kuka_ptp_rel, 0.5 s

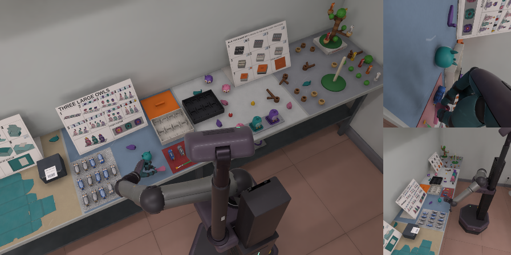R joints -83 75 -39 81 -21 62 60, 430 264 59, -8 -82 -57, 100 -9 -1, 0, tips 16 35 124, 17 56 125, 6 44 66, -10 41 59, -21 41 53. Torso joints 680. Base. Camera -399 366 1526, 54 -22 -81, -43 -90 -5

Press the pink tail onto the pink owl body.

PTP_REL {A1 -2.37, A2 -9.24, A3 -5.08, A4 9.13, A5 -1.09, A6 -1.41, A7 1.77}
SET_middle({middle_x 0.1, middle_y 0.1, middle_z 1.3})
SET_ring({ring_x 0.1, ring_y 0.7, ring_z 1.5})
SET_little({little_x -1.1, little_y -0.3, little_z 0.5})
